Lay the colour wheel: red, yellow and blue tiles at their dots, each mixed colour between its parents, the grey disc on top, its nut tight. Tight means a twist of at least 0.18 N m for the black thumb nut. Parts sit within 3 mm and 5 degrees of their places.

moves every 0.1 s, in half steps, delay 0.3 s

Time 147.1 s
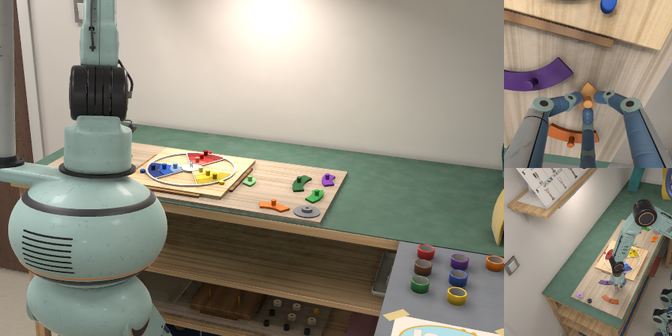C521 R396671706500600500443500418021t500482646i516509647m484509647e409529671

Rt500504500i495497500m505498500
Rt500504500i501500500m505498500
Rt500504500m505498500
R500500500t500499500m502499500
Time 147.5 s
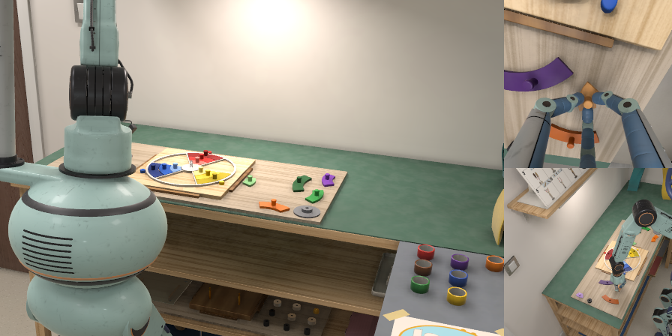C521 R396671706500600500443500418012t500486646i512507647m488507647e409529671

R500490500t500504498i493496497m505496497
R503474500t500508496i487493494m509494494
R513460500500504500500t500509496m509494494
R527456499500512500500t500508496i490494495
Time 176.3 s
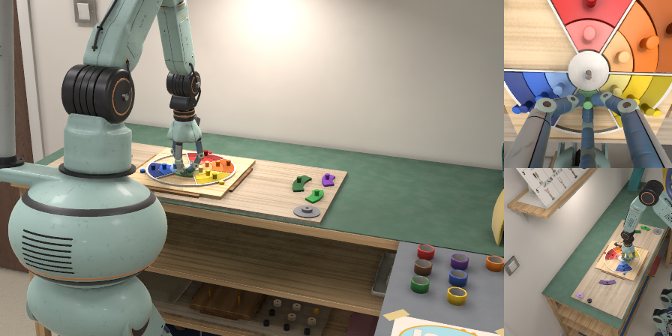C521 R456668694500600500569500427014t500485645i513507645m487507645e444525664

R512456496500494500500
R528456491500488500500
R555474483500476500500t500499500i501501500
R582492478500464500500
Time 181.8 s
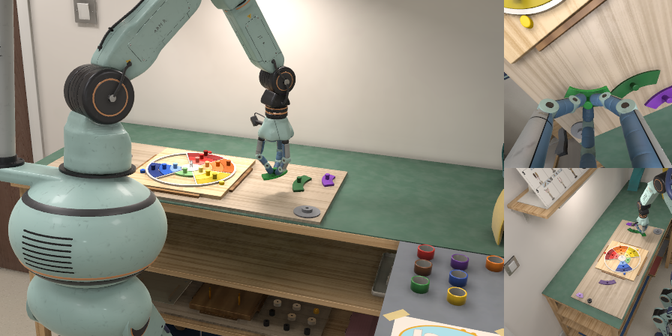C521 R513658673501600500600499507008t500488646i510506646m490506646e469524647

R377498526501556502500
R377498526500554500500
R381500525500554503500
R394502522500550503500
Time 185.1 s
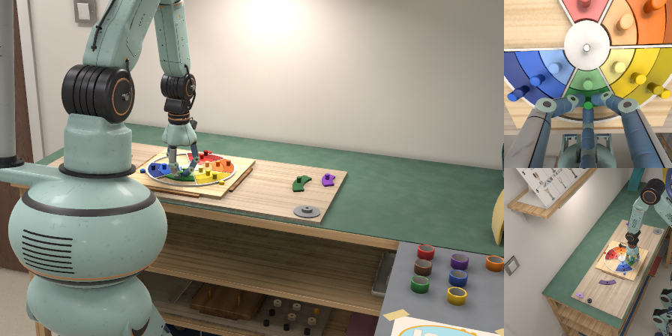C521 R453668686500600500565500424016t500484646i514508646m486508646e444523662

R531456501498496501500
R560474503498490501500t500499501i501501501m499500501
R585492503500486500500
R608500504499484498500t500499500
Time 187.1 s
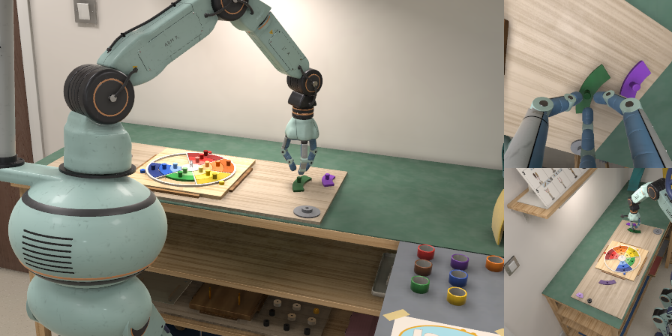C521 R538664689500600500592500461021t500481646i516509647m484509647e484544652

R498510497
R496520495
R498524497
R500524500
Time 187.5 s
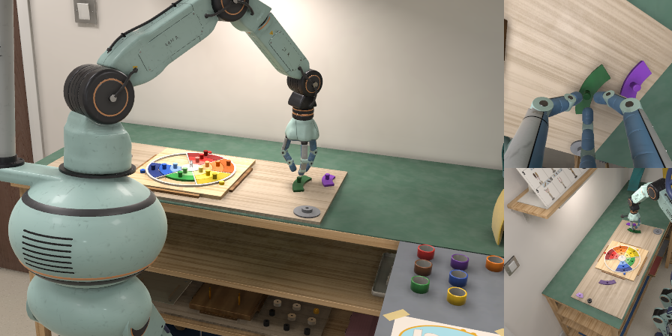C521 R538665688500600500592500461021t500481646i516509647m484509647e484544652

R500520500
R500514500
hold
hold
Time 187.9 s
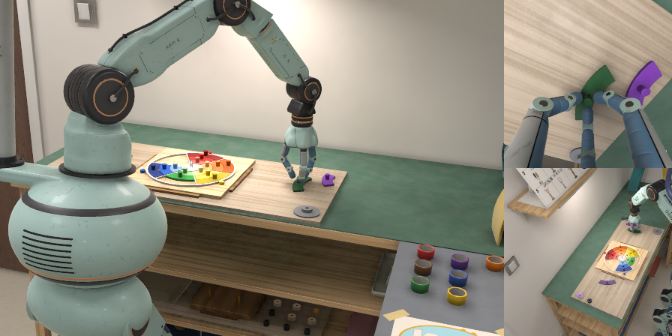C521 R538670688500600500592500461021t500481646i516509647m484509647e485547653

hold
R500502500t500504501i495497500m505498500
hold
Rt500505500i495497500m505497500
Rt500506500i495497500m505497500
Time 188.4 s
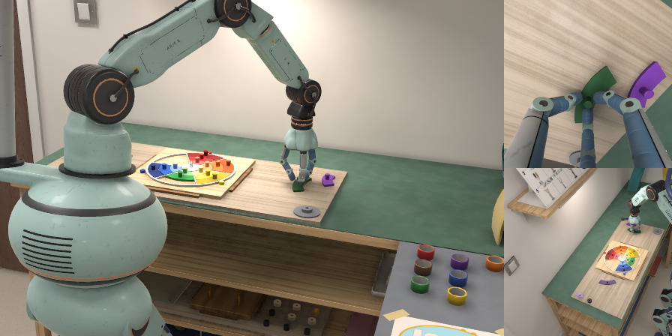C521 R538671688500600500592500461019t500482647i515509647m485508647e485548653

Rt500506499i499499499m501499499
R500500500t500503498i495497497m505497497
R500488500t500507495i489493493m511494493
R499474498500498500500t500511493i484490490m516491490
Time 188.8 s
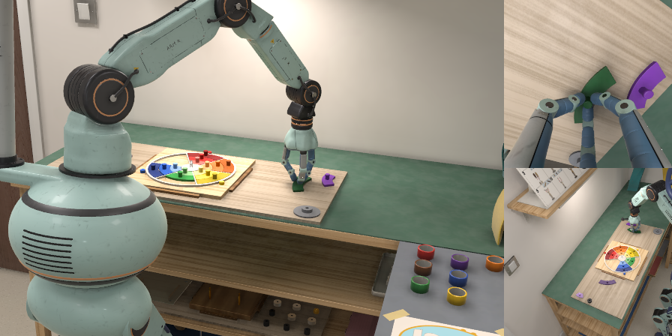C521 R538671688500600500592500461010t500487648i511507648m489507648e485548653

R489460498500494500500
R473454498500486500500
R446458495500472500500i485492491
R423466491500460500500
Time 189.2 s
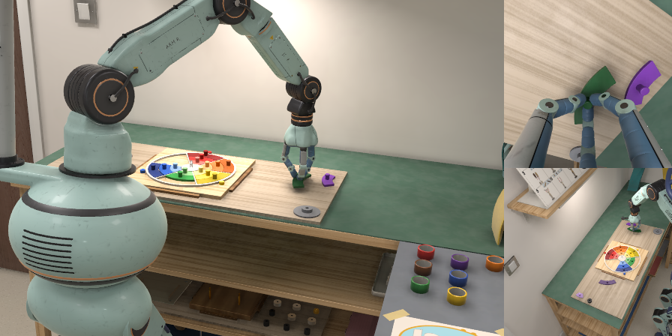C521 R537666688500600500593500463007t500488646i510506646m490506646e483544652

R406480488500452500500
R395492487498446501500
R389498486498442501500
R389498486498442501500
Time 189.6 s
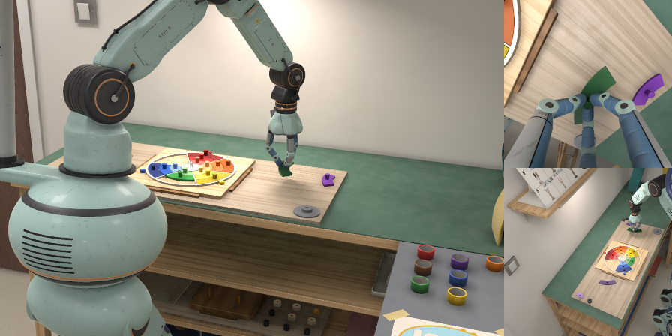C521 R521658686501600500600499490007t500488646i510506646m490506646e474531651

R389498486500442503500
R389500486500442503500
R390500488498442501500
R389500489498442501500
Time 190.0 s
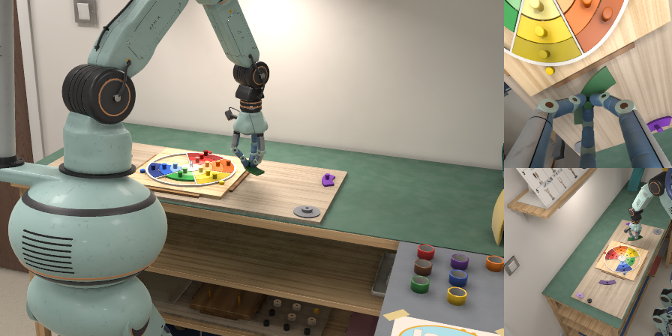C521 R496658683501600500594499534007t500488646i510506646m490506646e462522651

R389500486500442503500
R392498486501442502500
R403500488501450502500
R414504490498458501500
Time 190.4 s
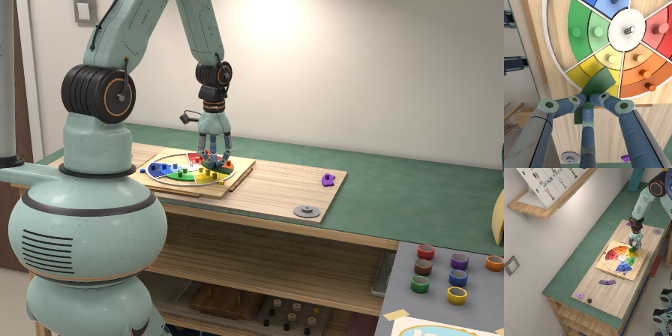C521 R472658681500600500569500572007t500488646i510506646m490506646e450516651

R437512493498468501500
R463518498500482503500
R484524499500492503500
R496524498
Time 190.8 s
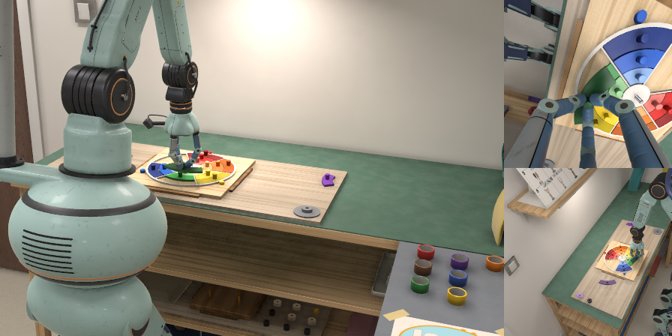C521 R452660679501600500541500591007t500488646i510506646m490506646e441514653

R498518501
R498514501
hold
hold
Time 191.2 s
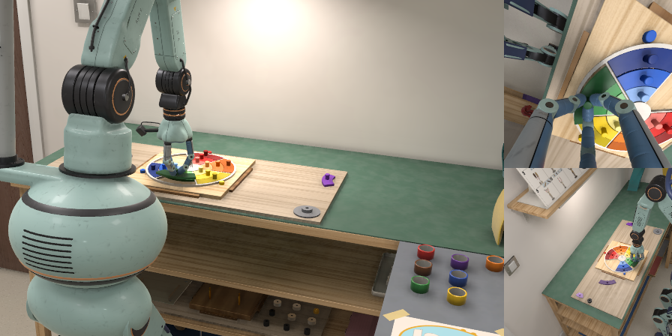C521 R451664679500600499539501592007t500488646i510506646m490506646e442518657

hold
R500506500
R501510502502502499500
R501512502
R500512500500500500500
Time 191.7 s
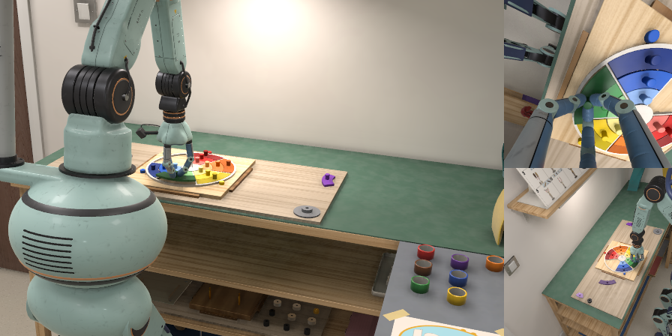C521 R451665679500600500539500592007t500488646i510506646m490506646e442519658

R500508500
R500506500
hold
hold
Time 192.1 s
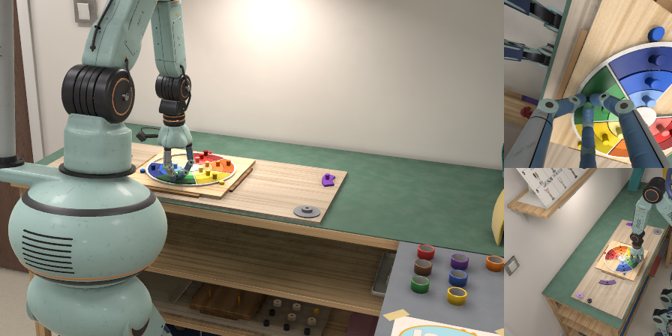C521 R451668679500600500539500592007t500488646i510506646m490506646e443521660

R500502500t500508496i488494494m511494494
Rt500503499i496498498m504498498
R500504500t500499500i501501500m499501500
Rt500497500i503502500m497502500
Rt500495500i504502500m496502500
R500500500
R500484500t500496501i503502501m497502501
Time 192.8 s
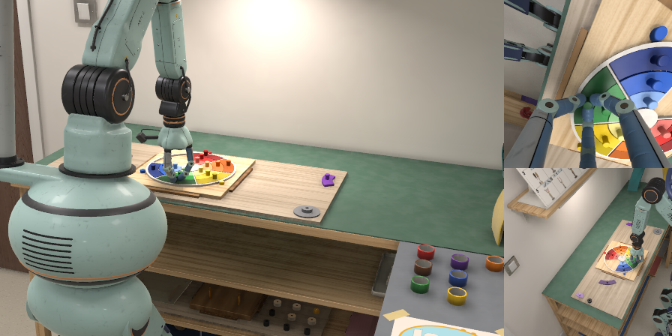C521 R451668679500600500539500592009t500487646i510506646m489506646e443521660

R498468501i503502500
R492456509500498500500i502501500
R480456520500494500500t500499500m499501500
R464474542500488500500
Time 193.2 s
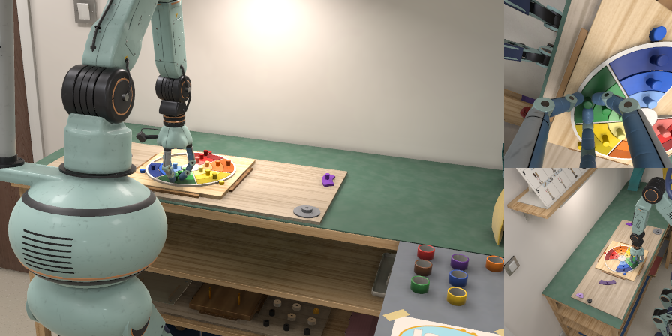C521 R451666679500600500540500592017t500483646i514508646m486508646e442518657

R449492561498484501500
R435500577498480501500
R426502584500478500500
R422500586500476500500
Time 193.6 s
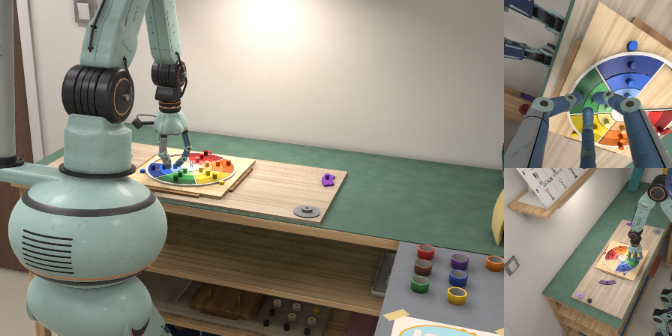C521 R444658688500600500532500595020t500482646i515509646m485509646e436515656

R422498589501476502500
R425500590501478502500
R426500588501476502500
R425500587501476502500
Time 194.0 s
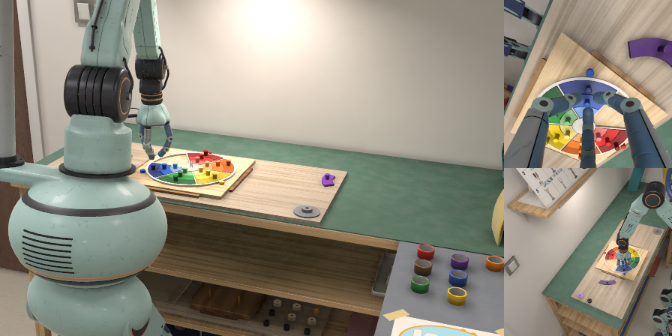C521 R429658704501600499517501599020t500482646i515509646m484509646e427521664

R424500588501476502500
R423500591503476500500
R425500590503476500500
R425502587501478502500
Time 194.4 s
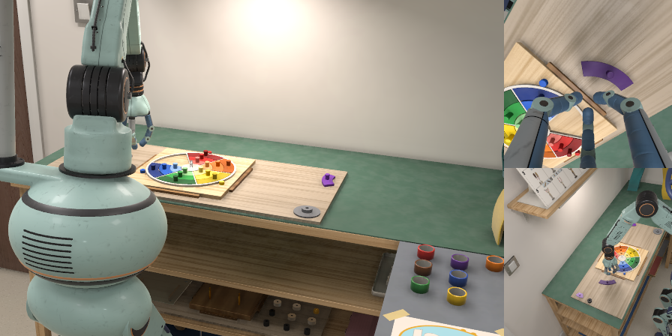C521 R413658724500600499499501600020t500482646i515509646m484509646e418529672

R425502587500478500500
R425504587501476502500
R424508588501476502500
R433512581503480500500
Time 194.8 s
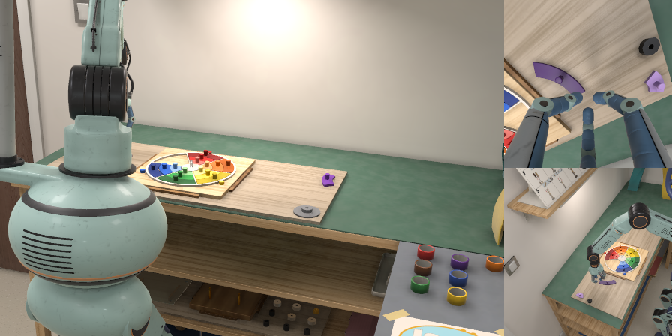C521 R394658746501600499479501598020t500482646i515509646m484509646e409542680

R443514568503482500500
R459518549503486500500
R475520529
R489514516501498502500
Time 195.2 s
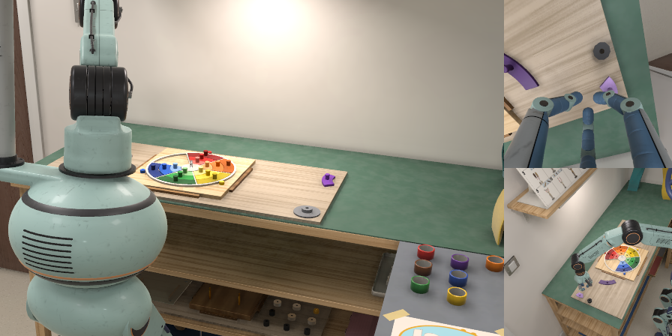C521 R381660763500600499465501594020t500482646i515509646m484509646e401564688

R498508504
R501504502
hold
hold
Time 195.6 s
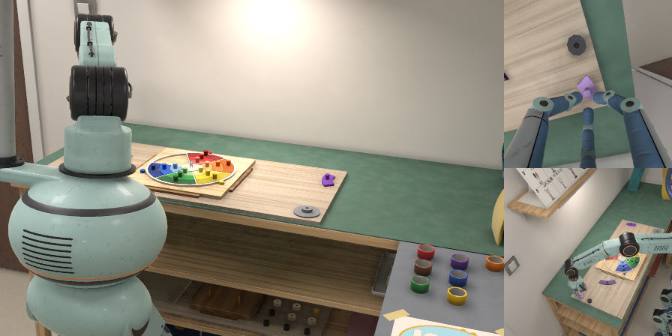C521 R376664768500600499460501592020t500482646i515509646m484509646e399574689

hold
R499504496
R500508493
R501512494
R500516497
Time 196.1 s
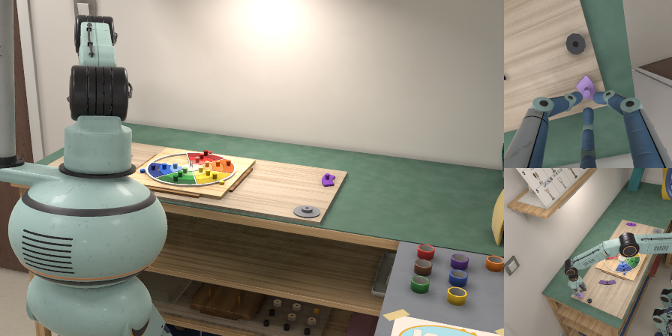C521 R376664768500600500460500592020t500482646i515509646m484509646e399573689

R500520500
R500522500
R500518500
R500512500
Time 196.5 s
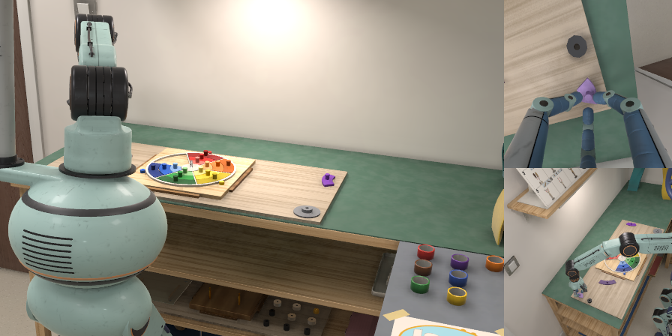C521 R376667767500600500460500592020t500482646i515509646m484509646e399574689

R500506500
hold
hold
R500502500t500504500i497498500m504498500
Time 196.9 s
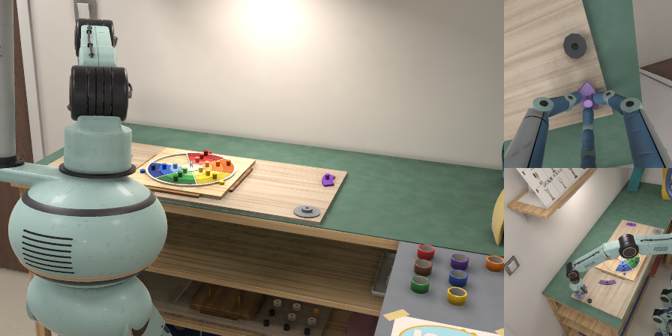C521 R376671767500600500460500592020t500482646i515509646m484509646e398576690

hold
Rt500504500i497498500m504497500
Rt500504500i496498500m504497500
Rt500504500m504497500
R500498500t500501500i499500500m501499500
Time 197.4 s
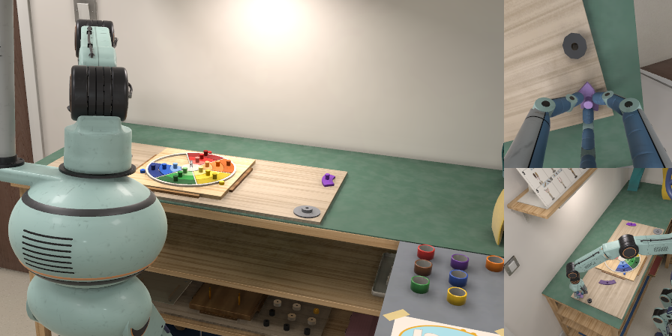C521 R376671767500600500460500592013t500486646i513507646m488507646e398576690

R500488500t500504497i494497496m506496496
R500474500t500509495i489493493m512493493
R510462493500502500500t500511494i486491491m515492491
R525454483500504500500i487492492m514492491
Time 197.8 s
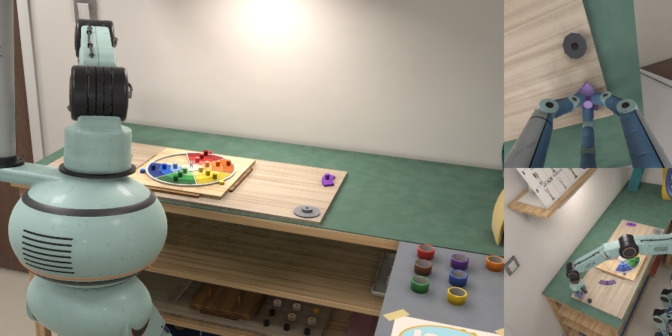C521 R376670767500600500460500592011t500487647i512507647m489506647e398575689

R547456469500508500500
R566464455500514500500
R582480443500518500500
R592492436499520498500
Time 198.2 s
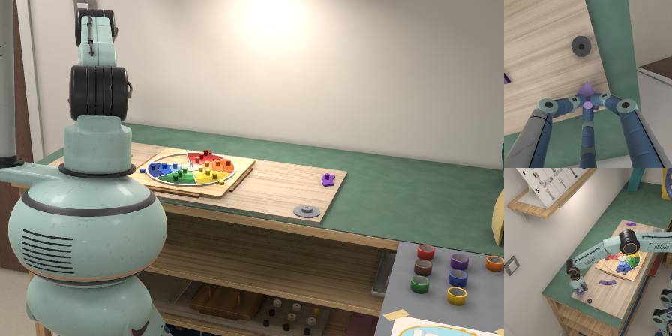C521 R382661763500600500464500593008t500488646i511506645m490506646e402561687

R599498432497520500500
R598500434497520500500
R598500434499520498500
R596500435500520500500
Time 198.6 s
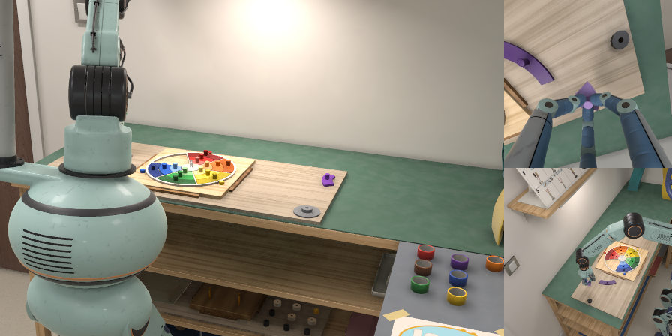C521 R398658751500600501476499597008t500488646i511506645m490506646e413543681

R601500434500520500500
R599500435497520500500
R596500435497520500500
R593500434499520498500
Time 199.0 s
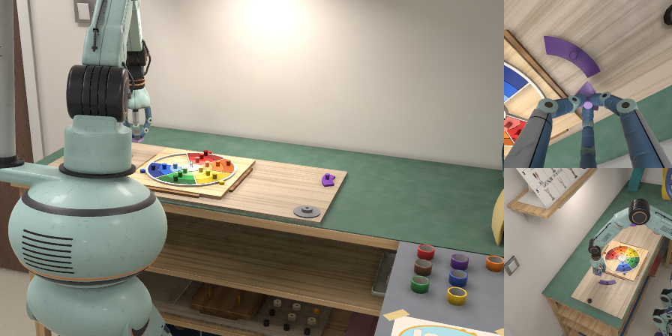C521 R423658734500600501493499600008t500488646i511506645m490506646e425532674

R585502440499518498500
R574506449499514498500
R553512465499510498500
R533518480499506498500
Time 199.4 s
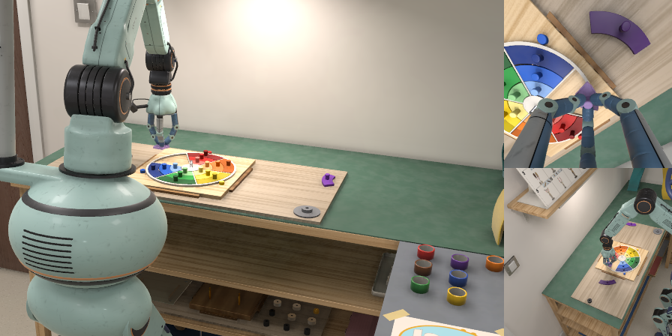C521 R441658722500600501506499600008t500488646i511506645m490506646e435527668

R514522489
R505524496
R500520500
R498512501
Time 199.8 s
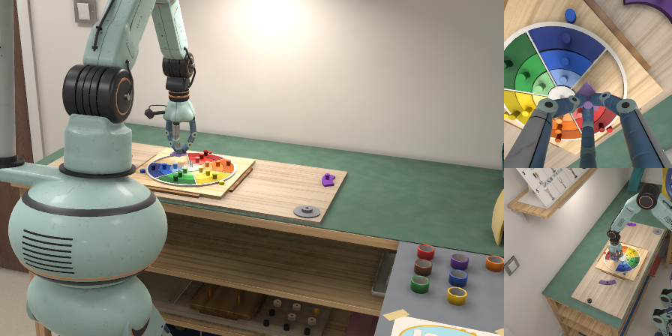C521 R452662714500600500513500599008t500488646i511506645m490506646e439527667

hold
R500502500500502500500
hold
R500500500
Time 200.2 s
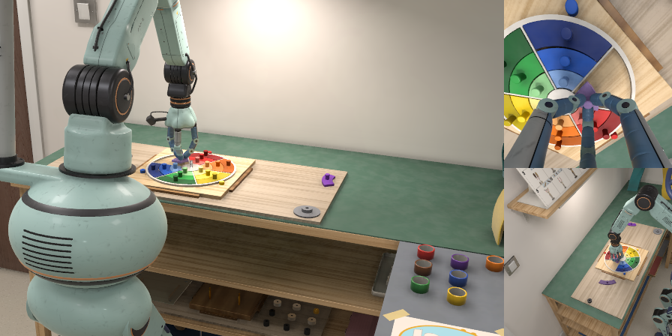C521 R452665714500600500513500599008t500488646i511506645m490506646e440529669

hold
R500504500
R502508499
R502512499
R500512500
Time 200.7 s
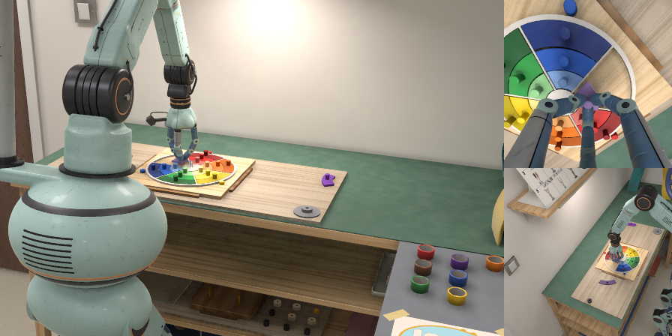C521 R452665714500600500514500599008t500488646i511506645m490506646e440529669

R502510499
R505506496
hold
hold
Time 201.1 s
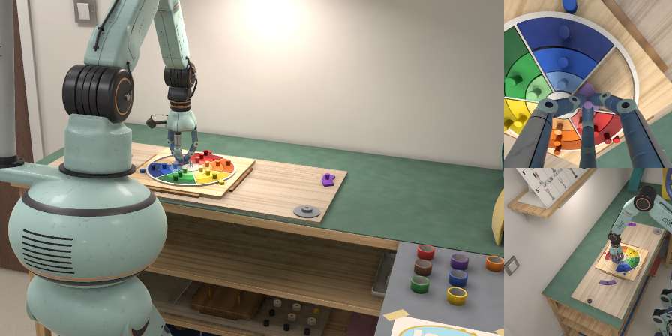C521 R452668714500600500514500599008t500488646i511506645m490506646e440531670

hold
R499504498t500505498i493497497m507496496
Rt500500501i499500500m501500500
Rt500498500i502501500m498501500
Rt500496500i503502500m496502500
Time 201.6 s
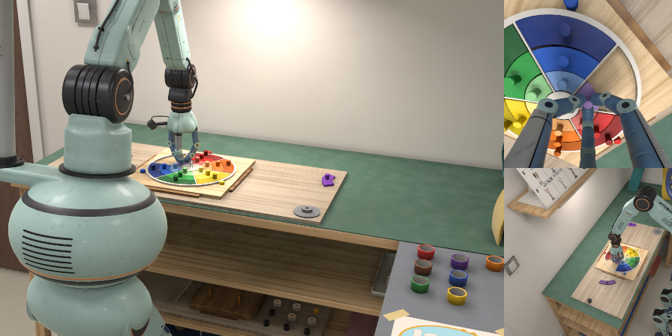C521 R452668714500600500514500599008t500488646i511506645m490506646e441531670

hold
R502500499t500497500
R502484499t500497501i503501501
R502466499500498500500t500498500i502501500
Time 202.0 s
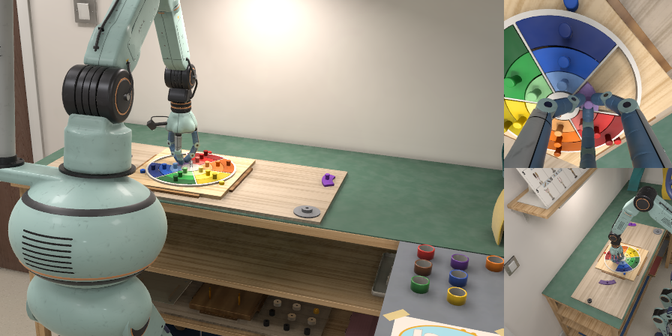C521 R452668714500600500514500599012t500486645i513507645m489507645e441531670

R512456496500496500500t500499500i501500500m498501500
R528456494500496500500t500499500i501500500
R556472491500492500500t500499501i501501501m498501501
R582492488500486500500
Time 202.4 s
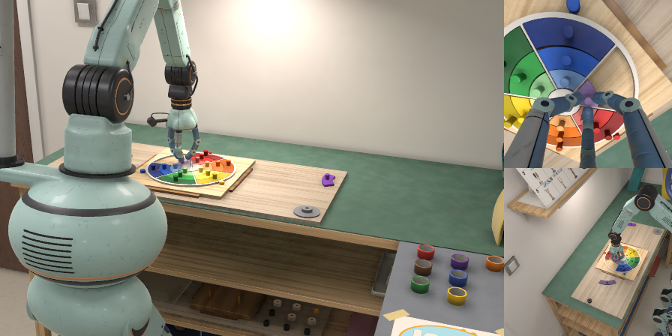C521 R453662713500600500512500599018t500483646i515508646m486508646e440527667

R602502486498482501500
R615502483500480500500
R621500481500480500500
R620500479499480498500
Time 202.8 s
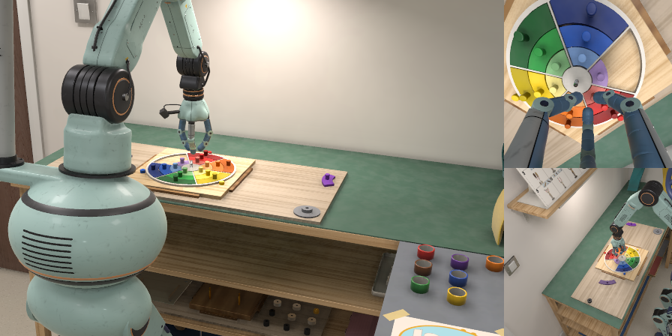C521 R467658711500600500505500600020t500482647i516509647m484509647e448526663

R621500481499480498500
R620500482502480499500
R621500481502480499500
R618502483500480497500
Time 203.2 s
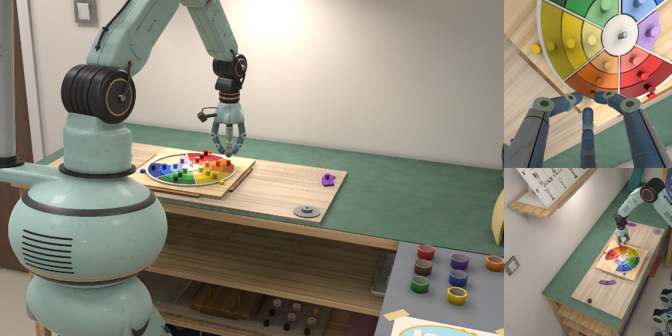C521 R497659706499600500487500599021t500482647i516509647m484509647e461531661

R620502482499480498500
R620500482499480498500
R621502481500480497500
R617506482500482497500
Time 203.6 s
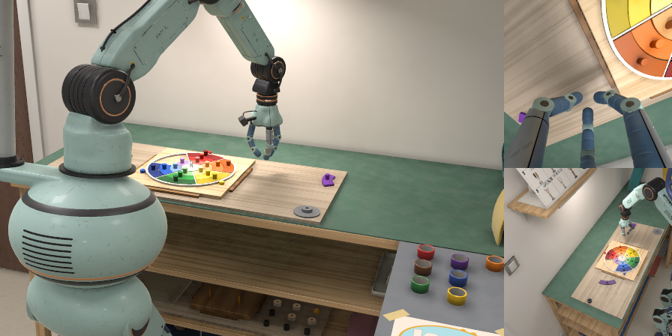C521 R520659702499600500474500596021t500482647i516509647m484509647e474539658

R606510485502484499500
R593514487502484499500
R564518492500488497500
R538520494499494498500
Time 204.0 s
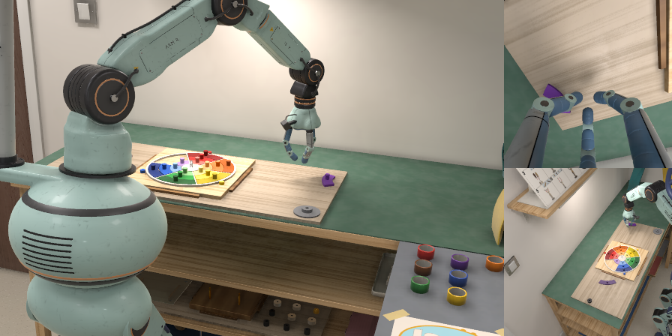C521 R546659698499600500460500592021t500482647i516509647m484509647e488553654

R516516498
R506510501
hold
hold
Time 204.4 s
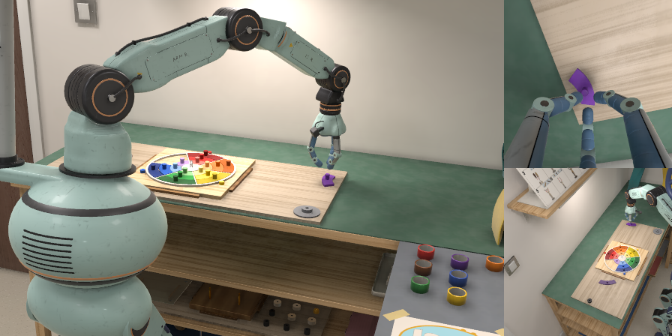C521 R558663696499600500453500588021t500482647i516509647m484509647e493564653

hold
R499510496
R500520493
R499526496
